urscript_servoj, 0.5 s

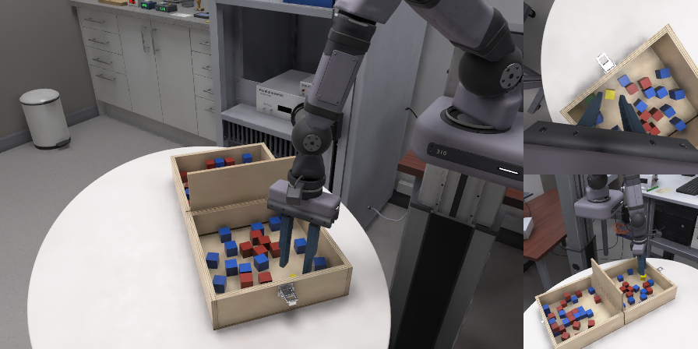R joints 36 44 118 24 13 -66, 387 -204 71, 13 2 -99, 12 -99 0, 39. Torso joints 855. Camera 932 105 665, -69 -50 -52, -59 81 0
servoj([0.6237, 0.7680, 2.0643, 0.4203, 0.2286, -1.1546])
rq_move(176)
set_torso([0.855])

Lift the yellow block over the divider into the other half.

servoj([0.6227, 0.9074, 2.0134, 0.6654, 0.1499, -1.4024])
